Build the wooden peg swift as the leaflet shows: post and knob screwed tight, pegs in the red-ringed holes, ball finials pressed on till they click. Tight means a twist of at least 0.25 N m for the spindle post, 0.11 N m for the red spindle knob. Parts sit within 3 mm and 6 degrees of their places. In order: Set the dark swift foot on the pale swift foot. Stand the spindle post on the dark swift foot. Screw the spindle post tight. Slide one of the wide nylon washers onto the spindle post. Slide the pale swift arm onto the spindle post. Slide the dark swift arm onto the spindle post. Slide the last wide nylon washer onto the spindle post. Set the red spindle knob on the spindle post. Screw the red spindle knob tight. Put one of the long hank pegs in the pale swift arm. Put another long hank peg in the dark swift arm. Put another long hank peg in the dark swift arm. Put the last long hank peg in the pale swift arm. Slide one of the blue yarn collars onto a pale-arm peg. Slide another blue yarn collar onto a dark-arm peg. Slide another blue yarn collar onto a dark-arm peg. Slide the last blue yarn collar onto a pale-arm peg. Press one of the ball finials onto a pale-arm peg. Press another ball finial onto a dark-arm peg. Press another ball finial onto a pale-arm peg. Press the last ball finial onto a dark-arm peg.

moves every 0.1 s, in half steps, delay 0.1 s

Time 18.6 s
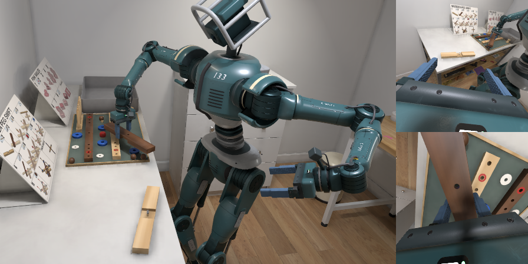C526 R433684585498600500438499422050e449596647 L563628435414536536538500592110e645592482

R532500397498480498500
R534500399498480500500e439520414
R536500401498480500500e443512405
R534500401498482500500e451516402
R534500401500482500500e459522399
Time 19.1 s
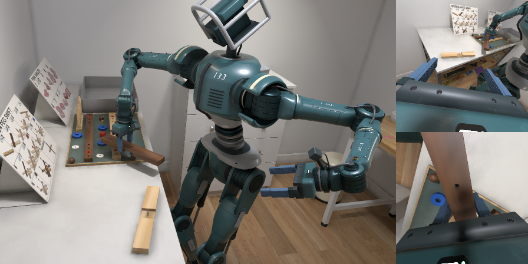C526 R440684560498600500452499412050e435601628 L563628435414536536538500592110e645592482

R534500401500480498500e468522394
R536502399498480498500e476518393
R540502400498482500500e484516391
R542500400498482500500
R539500402498480500500
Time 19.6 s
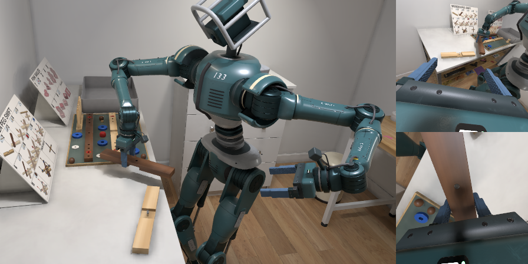C526 R450685532498600500468500405050e427606599 L563628435414536536538500592110e645592482

R538504402498480500500
R538506400500480500500
R540504398500482498500
R538502398498482498500
R538502402498480500500
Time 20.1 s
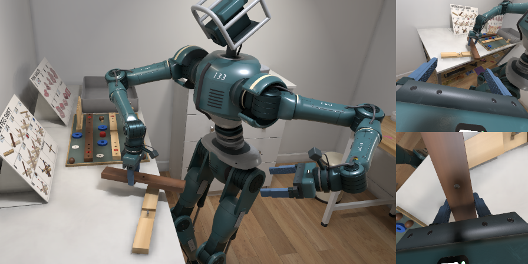C526 R461686502499600500487500401050e432611564 L563628435414536536538500592110e645592482

R532504411498482500500
R527508425498486500500
R518516448498490500500
R509526473
R501524490
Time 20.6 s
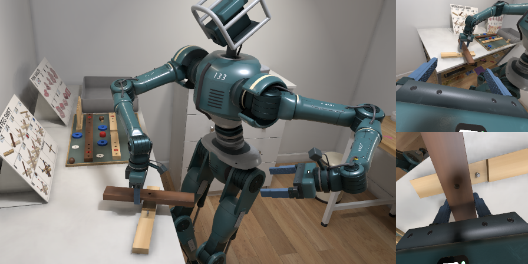C526 R468689483499600499501499400050e441614549 L563628435414536536538500592110e646592482

R500512498
hold
R500498502
hold
R499498492
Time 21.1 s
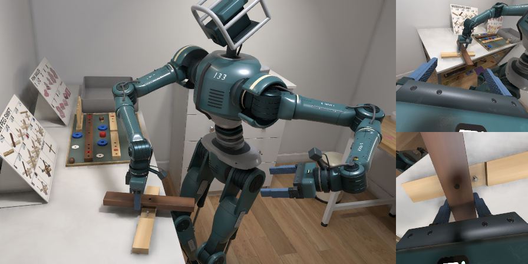C526 R468692481498600499501499400050e442616548 L563628435414536536538500592110e645592482

R499498474502500500500
R498498462
R497498457
R498500468
R500506484
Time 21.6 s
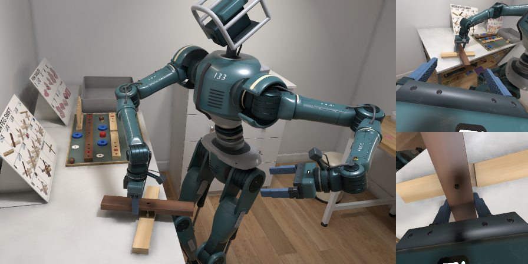C526 R468692474498600500501500400050e447616542 L563628435414536536538500592110e645592482

R500508496
hold
hold
hold
R502500500500500498500
R502504500
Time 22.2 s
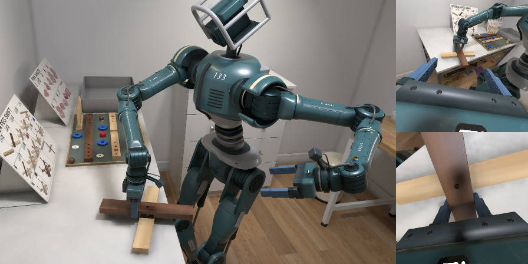C526 R468693472498600500501500400050e449617541 L563628435414536536538500592110e645592482

R502508500
R502510500
R500506500
hold
hold
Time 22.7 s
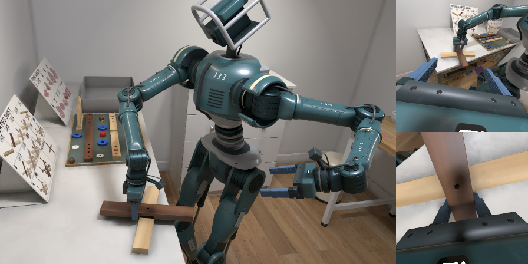C526 R468695472499600500501500400050e450618541 L563628435414536536538500592110e645592482

hold
R498504498496500498500
R494508495491500495500
R496510496493500495500
R496508498
R500506498
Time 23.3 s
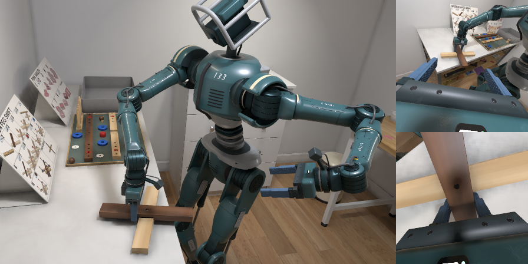C526 R467697472501600496501496400050e449619543 L563628435414536536538500592110e645592482

hold
R502500504
R505500509
R505500507502500500500
R504500504506498501500
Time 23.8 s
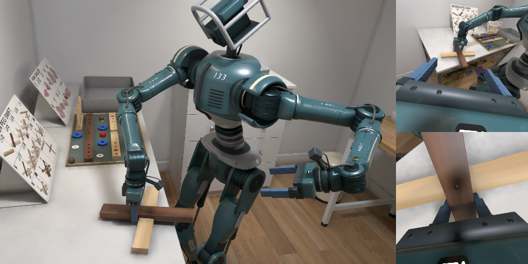C526 R468698472501600495501495400050e448619543 L563628435414536536538500592110e645592482

R502500502506498503500
R502500500506500503500
R500502500504500502500
R498504498
hold
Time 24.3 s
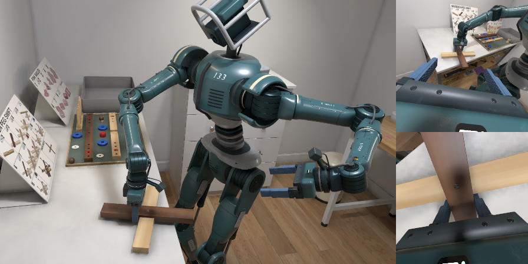C526 R468698473498600500501500400050e451619541 L563628435414536536538500592110e645592482

hold
hold
R500506500
R500512500500500498500
hold
hold
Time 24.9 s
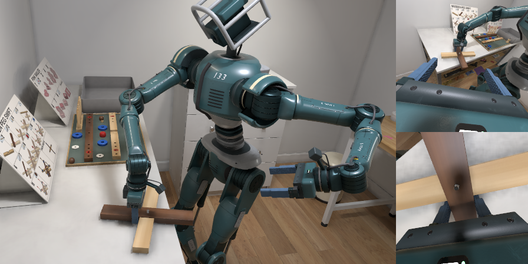C526 R468700473499600500501500400050e451620540 L563628435414536536538500592110e645592482

hold
R500502500500500500514
hold
hold
hold
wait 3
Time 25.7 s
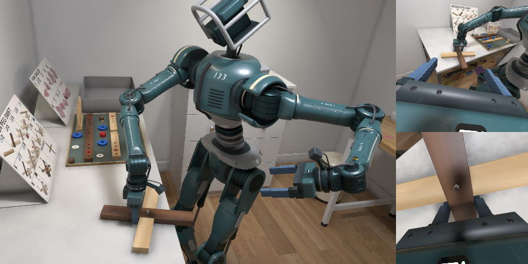C526 R468700473499600500501500400057e451620540 L563628435414536536538500592110e645592482

R500500500
R500486502
R498462504500502500500
R494444521500504500500
R488438551500508500500
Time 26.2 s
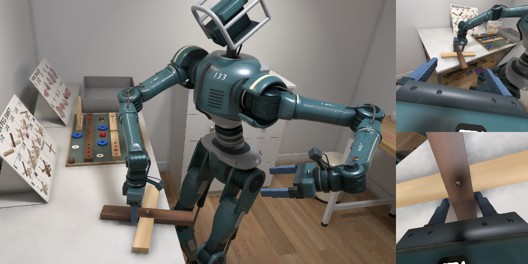C526 R468695473499600500500500400064e449618541 L563628435414536536538500592110e645592482

R481440574500512500500
R478446584500514498500
R478448588502514498500
R480448590502514500500
R479450594500514500500
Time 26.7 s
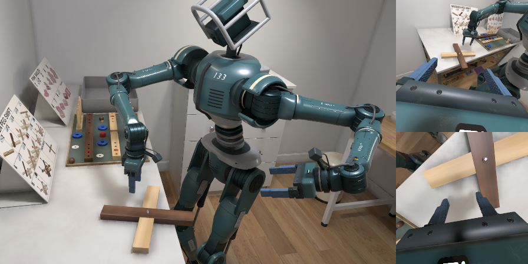C526 R463680494499600500489499401064e434609559 L563628435414536536538500592110e645592482

R477454596500514498500
R476462600502514498500
R474468600502514500500
R474474602502514500500
R476480604502514500500
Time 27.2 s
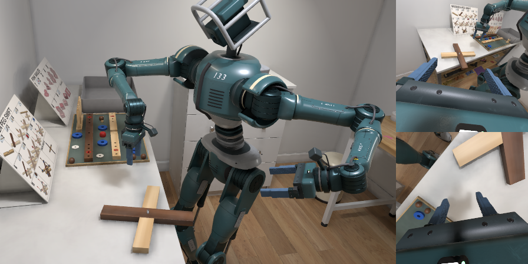C526 R457669521499600499476499403064e426602585 L563628435414536536538500592110e645592482

R476490606502514500500e507480618
R478496606502514498500
R478498606502514498500
R474500604502514500500
R474502604500514500500
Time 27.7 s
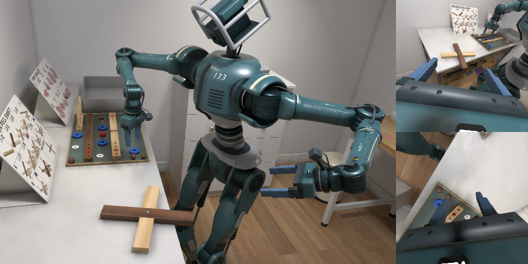C526 R450666552499600500462500407064e432597624 L563628435414536536538500592110e645592482

R478502606500514500500
R480502606502514500500
R478502606502514500500
R474504604502514500500
R476504606500514500500
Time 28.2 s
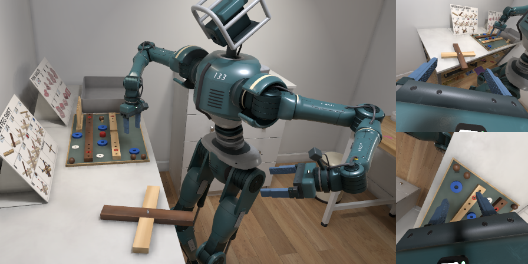C526 R444667579499600500451499413064e450595648 L563628435414536536538500592110e645592482

R478504606500514500500e601484566
R482504605502514500500e599490554
R482504603502514500500
R480504602500514500500
R478504604500514500500
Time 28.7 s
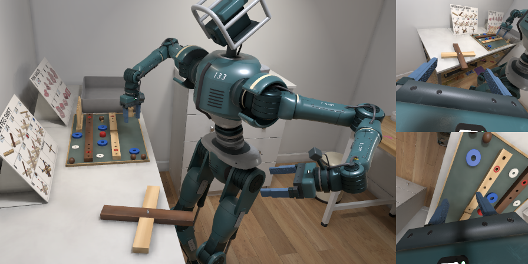C526 R439668607499600500440499420064e477591665 L563628435414536536538500592110e645592482

R474504606502514500500e563494515
R473502608502512500500e555500510
R475500608500512500500e547494507
R478500606500514500500e534494504
R476502602502514502500e524498503
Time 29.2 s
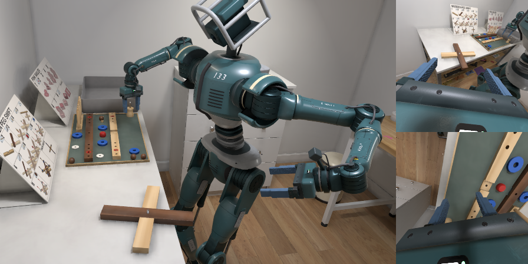C526 R432668639499600500430499429064e496588668 L563628435414536536538500592110e645592482

R476506602502514500500e514504502
R474506602502514500500e502506500
R474504602500514500500e496506500
R474502604500514500500e490506499
R476504604502514500500e480512500
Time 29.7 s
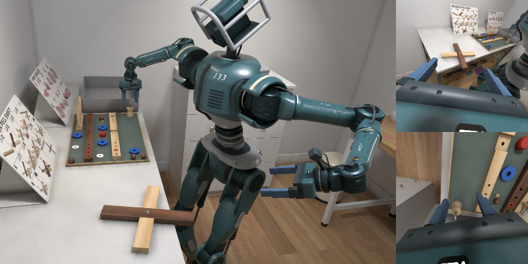C526 R426670665499600500422499438064e497589669 L563628435414536536538500592110e646593482

R478506600502512500500e476514497
R483514579502510500500
R491524547
R494522521502502502500
hold
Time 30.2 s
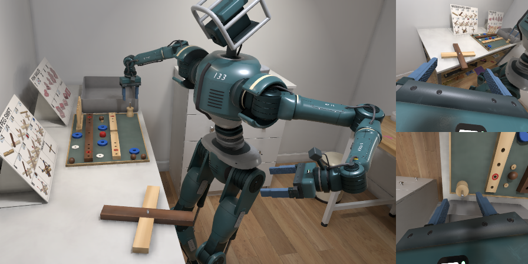C526 R422673685499600501417500445064e490593668 L563628435414536536538500592110e645592482

R500502500
hold
hold
R500522500500500500494
R498546500
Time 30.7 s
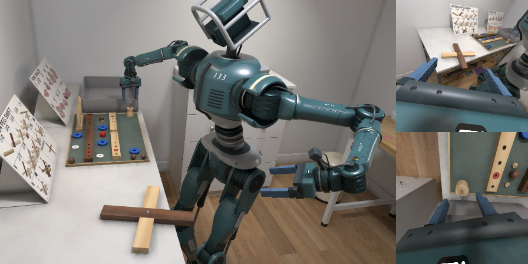C526 R422675685498600501416499445064e490593668 L563628435414536536538500592110e645592482

R496564500
R496570498e473526493
R498566500500502500500
R500554500
R502540500
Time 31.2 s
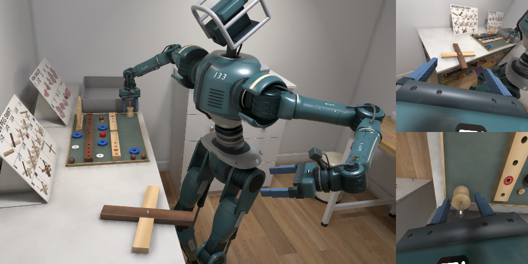C526 R421692685499600501416499446058e483598666 L563628435414536536538500592110e645592482

R502526500
R500512500
hold
hold
R500500500500500500460
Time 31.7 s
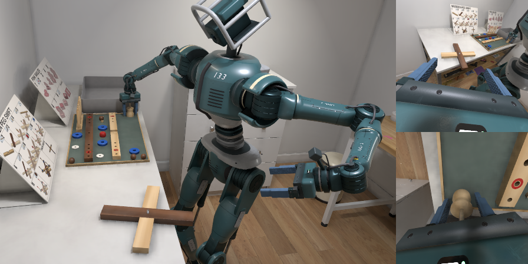C526 R421697685498600501416499446058e480600665 L563628435414536536538500592110e645592482

R500500500500500500460
R500500500500500500460
R500500500500500500460
R500500500500500500490
R500500500500500500490
R500496500500500500490
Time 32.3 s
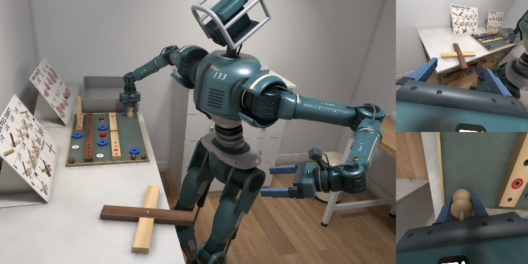C526 R421697685498600501416499446041e480600665 L563628435414536536538500592110e645592482

R502478496
R506458487500496500500
R511460459500486498500
R518472432500476498500e533484510
R522484410500468500500
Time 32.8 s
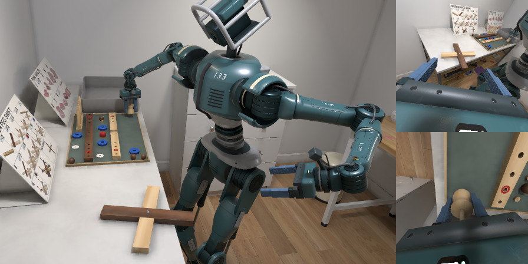C526 R424689677499600501422500437041e487595667 L563628435414536536538500592110e646592482

R526490398498464500500
R528494393498464500500e514484504
R530496393498464500500e510490501
R530496395498464500500e502492500
R530494395500464500500e488494497
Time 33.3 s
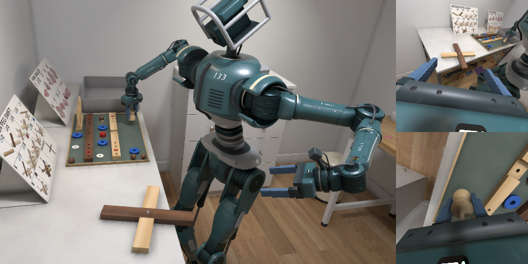C526 R431687648498600500448499415041e491591668 L563628435414536536538500592110e645592482

R528492395500464500500e480498496
R526488396500462498500e472498495
R526490394498462498500e461502491
R526494394498464500500e453506489
R526496394500464500500e439508485
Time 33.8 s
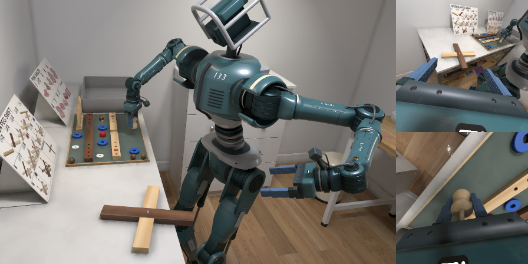C526 R437685622499600500477500403041e485591667 L563628435414536536538500592110e645592482

R526498394500464500500e427510473
R528500393498464500500e416512462
R528498393498464500500e409512453
R528494395500464500500
R530492397500464498500
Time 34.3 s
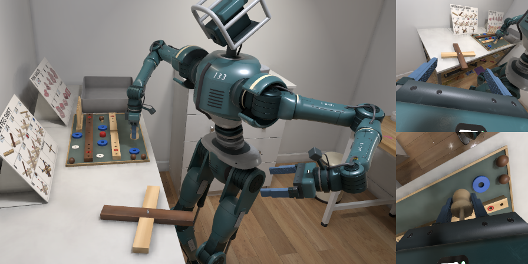C526 R445684590498600499515500401041e458594655 L563628435414536536538500592110e645592482

R530492395500462500500
R528492393498464500500e407512399
R527492392498464500500
R526492394500464500500
R528494395500464500500
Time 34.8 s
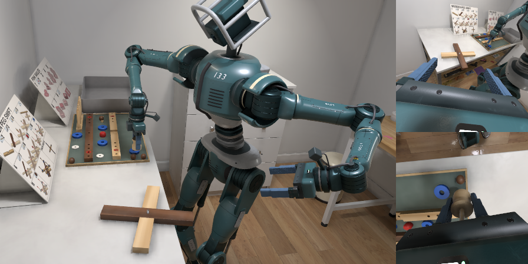C526 R452682564499600499545500411041e438597634 L563628435414536536538500592110e645592482

R529492391498462498500e453506370
R528494395498462500500e466504373
R528496397500464500500e478504377
R530496397500464500500
R530492397498464500500
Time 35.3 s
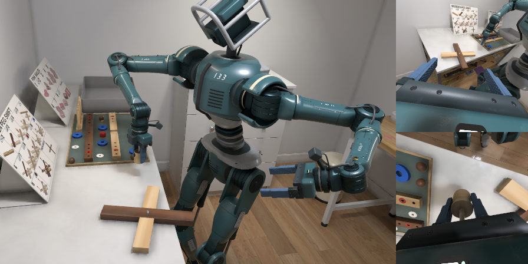C526 R460681532499600499575500434041e425600592 L563628435414536536538500592110e646592482

R530490397498464500500
R528492397498462500500
R526492396500462500500
R526494394500464500500
R528494393498464500500
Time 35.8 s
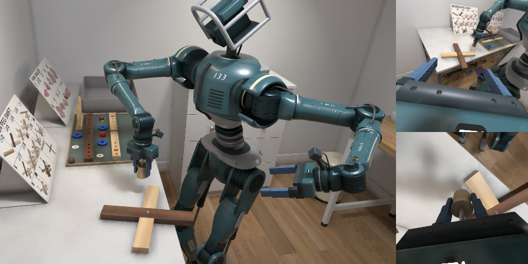C526 R467679506500600499592500461041e429601569 L563628435414536536538500592110e646592482

R528496395498464500500
R528494395498464500500
R528494395498464500500
R526496400498466500500
R520502414498470502500
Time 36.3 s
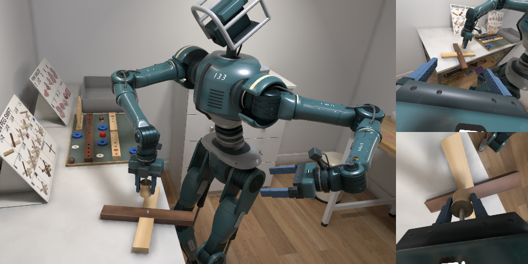C526 R475677477501600499600499494041e442603544 L563628435414536536538500592110e646592482

R510518445498482502500
R503528474500492500500
R499522492500498500500
hold
hold
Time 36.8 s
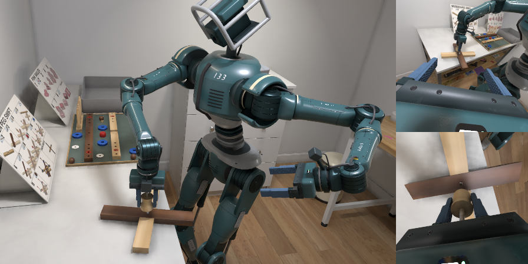C526 R478682466501600499600499506041e452607534 L563628435414536536538500592110e646592482

hold
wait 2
R500516520500498500500
R500530538500496500500
R501530530
R501518510
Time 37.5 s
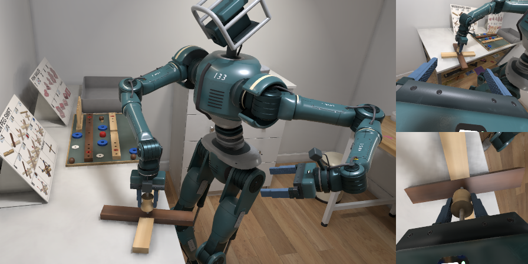C526 R477685470501600498600499507041e450608537 L563628435414536536538500592110e646592482

R502510500
hold
hold
R498498500
hold
hold
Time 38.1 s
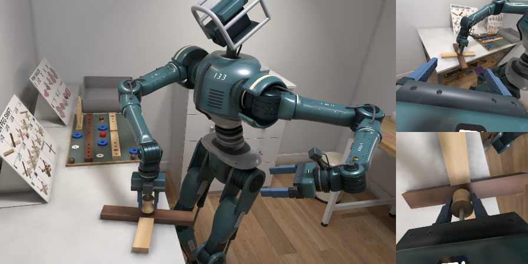C526 R478688471501600499600499508041e450609537 L563628435414536536538500592110e645592482

R500502500
R502506502
R502512502
R502514500
hold
hold
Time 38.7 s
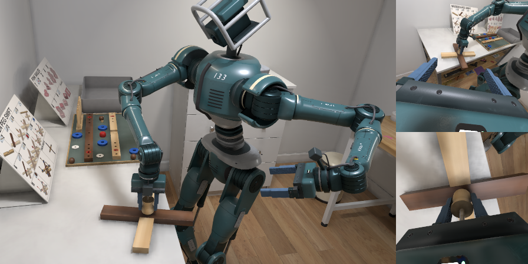C526 R478690472501600499600499507041e450610537 L563628435414536536538500592110e646592482

R500500500
hold
R500502500
R500506500
R500508500500506500500
R500506500500542500500
R500506500500582500500
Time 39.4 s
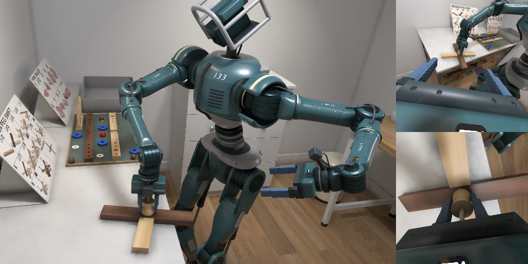C526 R478691472501600499600499502041e450611537 L563628435414536536538500592110e645592482

R500506500500602500500
R500506502500604500500
R500506502500604500500
R500506502500606500500
R500506502500606500500
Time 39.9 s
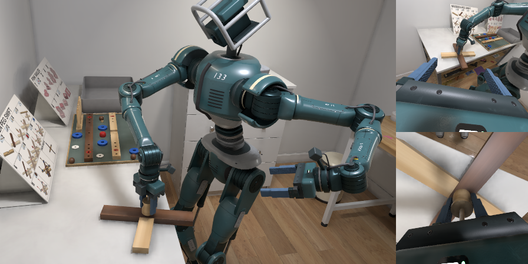C526 R478691472499600498569499427041e450612538 L563628435414536536538500592110e646592482

R500506500500606500500
R500506500500606500500
R500506500500606500500
R500506500500606500500
R500506500500606500500
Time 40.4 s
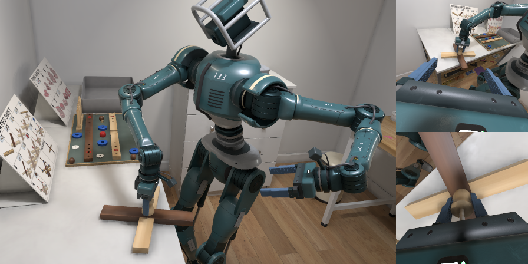C526 R478691473498600500478499403041e450615538 L563628435414536536538500592110e645592482

R502506500500606498500
R502506500500606498500
R502506500500606500500
R502506500500604500500
R502506500500604498500
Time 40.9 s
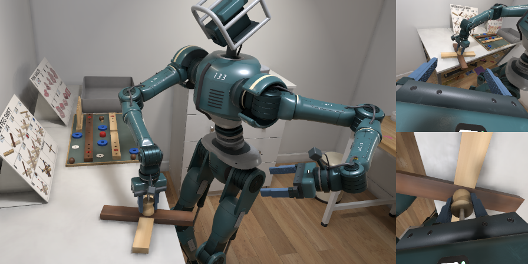C526 R479691473499600501406499465041e450617539 L563628435414536536538500592110e645592482

R502506500500606498500
R502506500500606500500
R502506500500606500500
R500506500500606498500
R500506500500606498500
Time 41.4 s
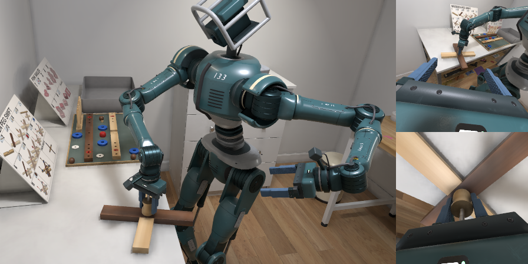C526 R479691472500600502425499566041e451622541 L563628435414536536538500592110e646592482

R500506500500606500500
R500506500500606500500
R500506500500604500500
R502506500500604500500
R502506500500606500500
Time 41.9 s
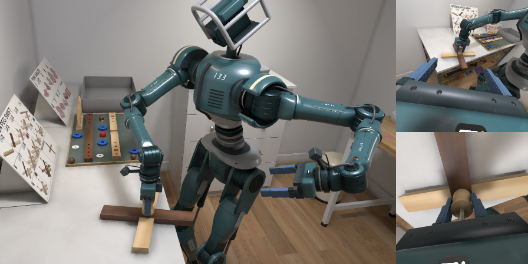C526 R479691472501600501503499600041e453625542 L563628435414536536538500592110e646592482

R500506500500600500500
R500506500500562500500
hold
R500506500500504500500
hold
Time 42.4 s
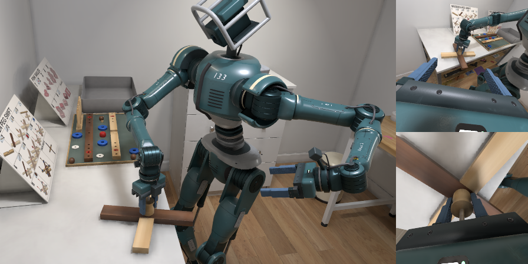C526 R479691472501600500564499577041e454628542 L563628435414536536538500592110e646592482

R500506502500502500514
R500506502500502500509
R500504500
hold
R502498500500492500500
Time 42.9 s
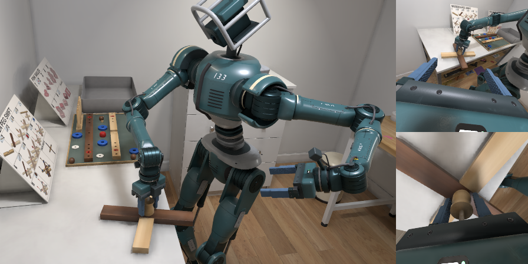C526 R479692472501600500565499576050e454629543 L563628435414536536538500592110e646592482

R500500500500456500500
R500500498500418500500
R500500498500400500500
R500500500500398500500
R500500502500396500500
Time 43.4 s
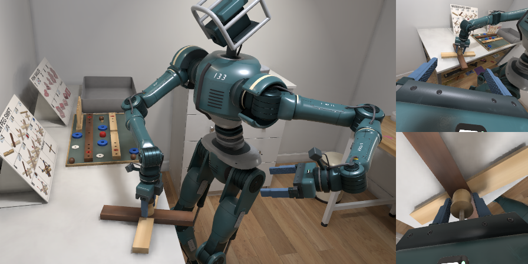C526 R479692472501600501509499600050e453625541 L563628435414536536538500592110e646592482

R498498502500396500500
R500498500500398498500
R500500500500396500500
R500500500500396500500
R500498500500398500500
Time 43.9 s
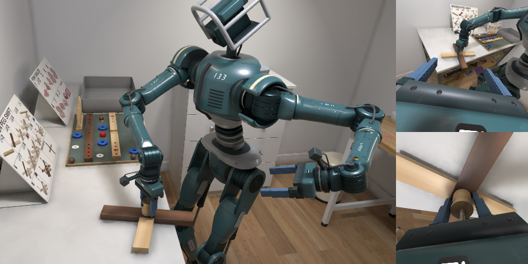C526 R479692472500600502429499570050e452621541 L563628435414536536538500592110e646592482

R500500500500398500500
R500500498500396500500
R500500498500396500500
R500500500500396500500
R500500500500396500500
